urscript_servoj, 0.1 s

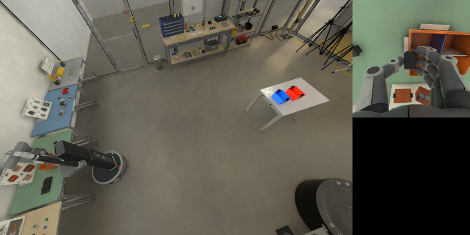R joints 29 41 -31 97 13 61 -159, 416 -439 933, 2 6 -100, 36 93 6, 32, tips 0 -30 175, 30 21 178, 0 25 178, -30 22 178. Torso joints 785. Base. Camera -1053 1201 2584, -24 -44 -86, -79 60 -9
servoj([0.5135, 0.7173, -0.5392, 1.6954, 0.2183, 1.0617, -2.7666])
rq_move(202)
set_thumb([0.000, -0.030, 0.175])
set_index([0.030, 0.021, 0.178])
set_middle([0.000, 0.025, 0.178])
set_ring([-0.030, 0.022, 0.178])
set_torso([0.785])
set_base([0.000, 0.000, 0.0000])

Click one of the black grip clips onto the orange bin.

servoj([0.5082, 0.6920, -0.5466, 1.6925, 0.1920, 1.0906, -2.7629])
rq_move(189)
set_thumb([0.000, -0.036, 0.175])
set_index([0.030, 0.029, 0.178])
set_middle([0.000, 0.031, 0.178])
set_ring([-0.030, 0.030, 0.178])
